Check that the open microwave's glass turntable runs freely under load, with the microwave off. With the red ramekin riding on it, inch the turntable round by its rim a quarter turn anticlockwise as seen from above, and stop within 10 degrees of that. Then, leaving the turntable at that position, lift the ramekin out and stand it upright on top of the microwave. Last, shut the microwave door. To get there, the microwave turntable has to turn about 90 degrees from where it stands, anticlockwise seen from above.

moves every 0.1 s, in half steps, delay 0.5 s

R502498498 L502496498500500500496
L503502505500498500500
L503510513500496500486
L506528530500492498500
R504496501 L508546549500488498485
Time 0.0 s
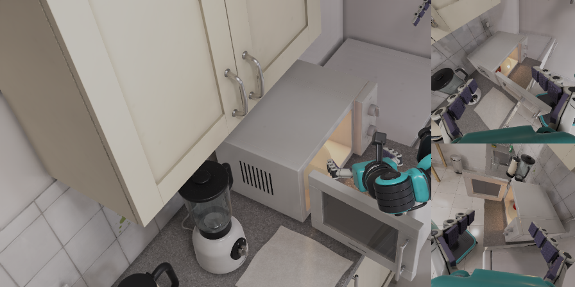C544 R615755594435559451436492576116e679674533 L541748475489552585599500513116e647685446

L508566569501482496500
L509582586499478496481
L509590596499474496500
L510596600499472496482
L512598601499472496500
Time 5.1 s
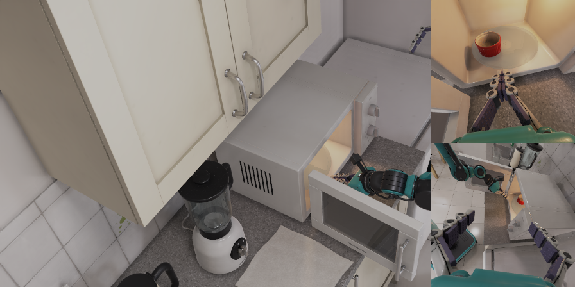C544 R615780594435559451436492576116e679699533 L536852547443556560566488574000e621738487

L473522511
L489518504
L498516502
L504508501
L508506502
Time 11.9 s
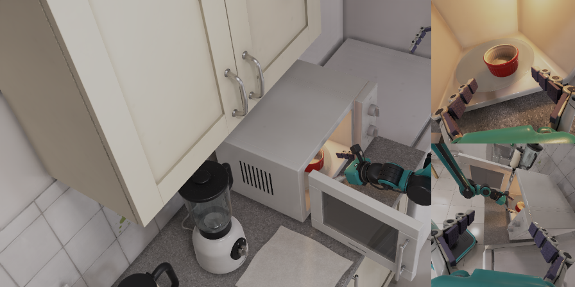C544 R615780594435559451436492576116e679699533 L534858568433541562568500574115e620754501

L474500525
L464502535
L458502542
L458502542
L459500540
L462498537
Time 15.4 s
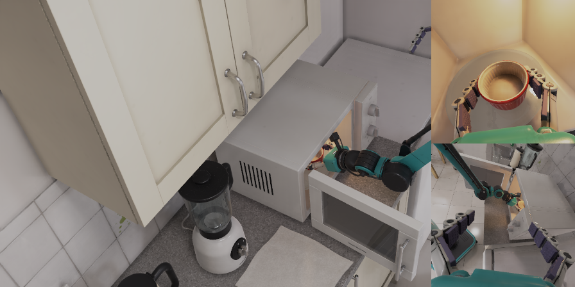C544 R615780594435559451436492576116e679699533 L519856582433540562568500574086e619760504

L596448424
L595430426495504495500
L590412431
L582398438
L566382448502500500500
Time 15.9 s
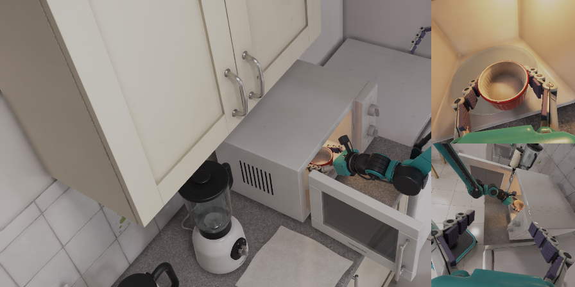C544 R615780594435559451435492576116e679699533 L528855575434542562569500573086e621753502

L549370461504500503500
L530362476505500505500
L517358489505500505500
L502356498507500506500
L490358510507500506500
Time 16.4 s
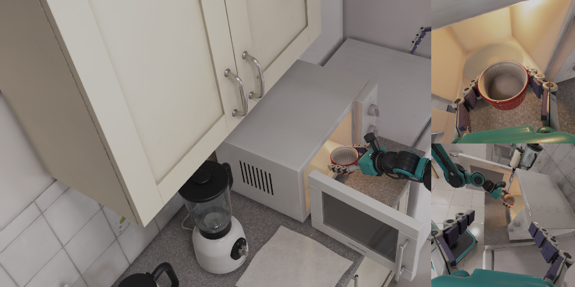C544 R615780594435559451435492576116e679699533 L546841561437547562570500571086e630733495

L466374528507500508500
L439398547
L415432566505500505500
L400464579
L393486584
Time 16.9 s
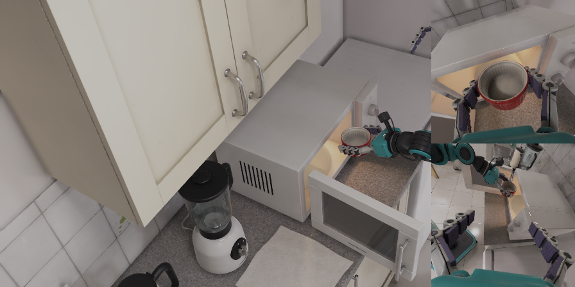C544 R615780594435559451435492576116e679699533 L553814557437545563570500571086e647713483

L395500584
L407510573
L426520560
L453530537
L478536518
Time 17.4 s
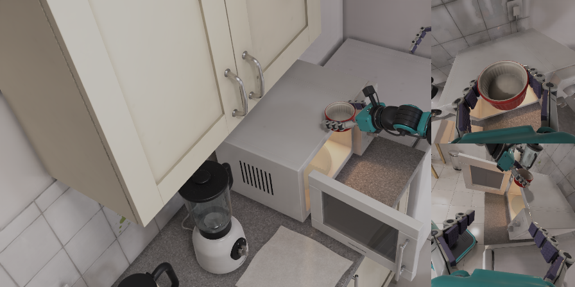C544 R615780594435559451436492576116e679699533 L540796567435541564571500571086e651711481

L495534505
L502526500
L502516498
L502510498
hold
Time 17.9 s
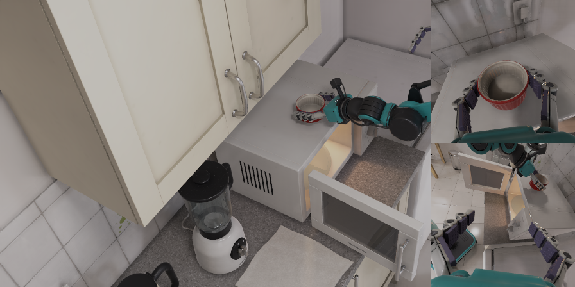C544 R615780594435559451436492576116e679699533 L521799581435541564571500571086e638722490

hold
hold
L502500498500500500530
hold
hold
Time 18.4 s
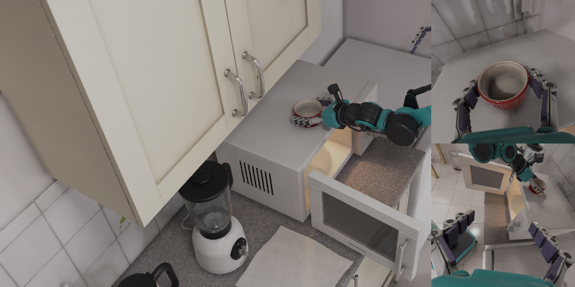C544 R615780594435559451436492576116e679699533 L520804582435540565570500571086e635726492

hold
hold
L505496497
hold
hold
hold
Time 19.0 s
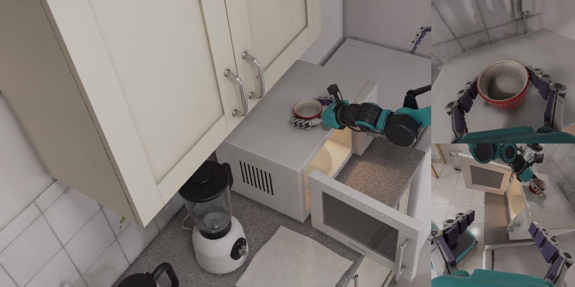C544 R615780594435559451436492576116e679699533 L519805582435540565570500571109e635726492

L508492489
L518486481
L534476464
L550466447500500500495
L561460425498504500500
L563458405496508499482
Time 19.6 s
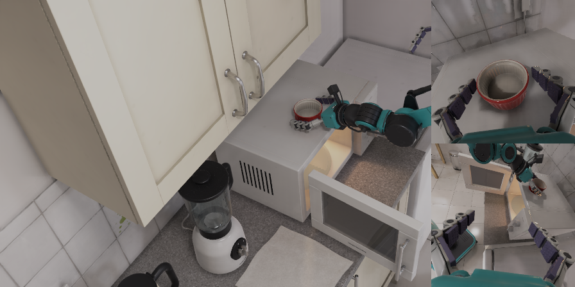C544 R615780594435559451436492576116e679699533 L520805582435540565570500571116e635726492

L551468384494516499500
L535476372492524498483
L522484366491528496500
L514488364491532496482
L512490362489534496500
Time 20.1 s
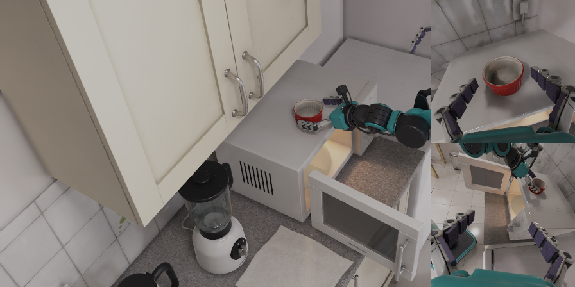C544 R615780594435559451435492576116e679699533 L526801574435541565571500571111e641719488

L512490362489534496482
L511490359489534496500
L511490359489534496482
L511492359489534496500
L511492359489534494483
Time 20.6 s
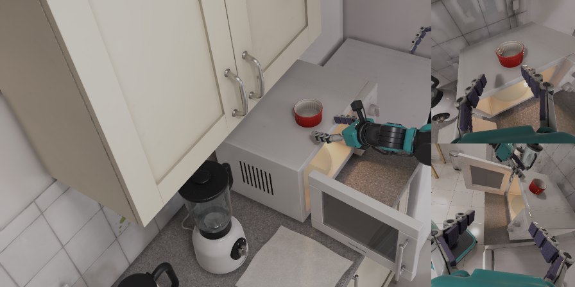C544 R615780594435559451435492576116e679699533 L534797550446546571580502560073e647711474

L511492359489534494500
L511492359489536494483
L511492359487536495500
L511496359487534495485
L512512364489532496500
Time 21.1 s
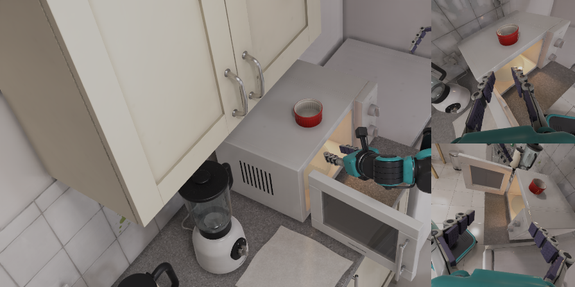C544 R615780594435559451435492576116e679699533 L537796522465553577592503539040e647709462

L514536374491528496500
L514572403493520496500
L516598434
L526600473
L535582501
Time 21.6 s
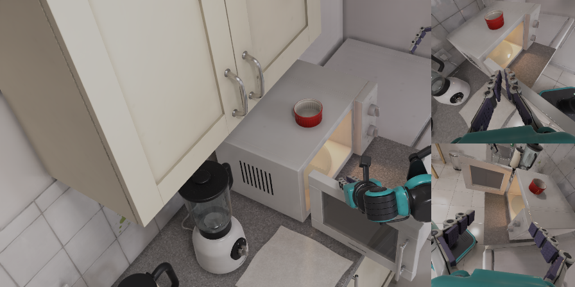C544 R615780594435559451435492576116e679699533 L539795494486560579599502516000e642712453

L535552518498502500500
L530528523
L519510516
L511502506
hold
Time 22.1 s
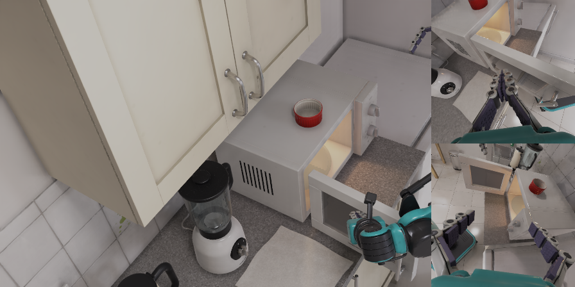C544 R615780594435559451436492576116e679699533 L542809476497564577600500503000e634719446

hold
hold
L507496506
L512498511
L522498523500498500500
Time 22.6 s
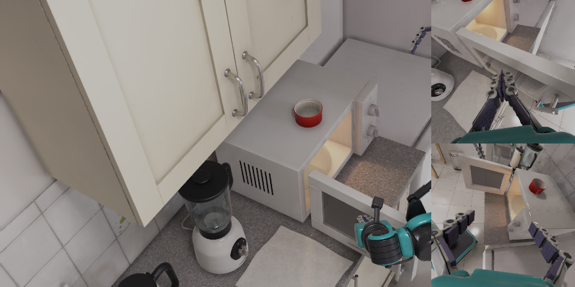C544 R615780594435559451436492576116e679699533 L547816479498564577600500503000e633719446

L532496533500494500500
L543496548500488500500
L555496560500482500500
L560496576500478500500
L562496584500476500500
L557496591500474500500
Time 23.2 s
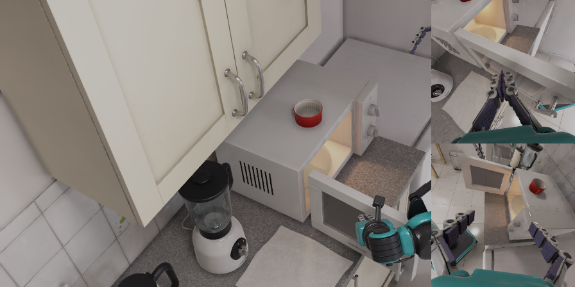C544 R615780594435559451436492576116e679699533 L548816481498564577600500503000e634719447

L549496596502474500500
L538496602502472500500
L529496604502472500500
L521496606500472500500
L511496606500474500500
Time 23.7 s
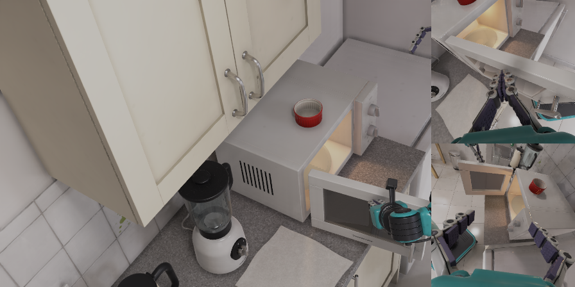C544 R615780594435559451436492576116e679699533 L558816494489565576599500515000e643712453

L500496608502474500500
L490496606502474500500
L483496603502474500500
L476496595502476500500
L473494582502478502500
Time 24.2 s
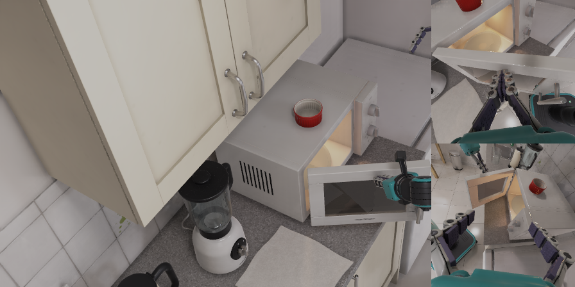C544 R615780594435559451436492576116e679699533 L565816515474565572594500534000e652707461

L471494572502480502500
L469494559500482500500
L471496551500484500500
L473496543500486500500
L473496539502486502500
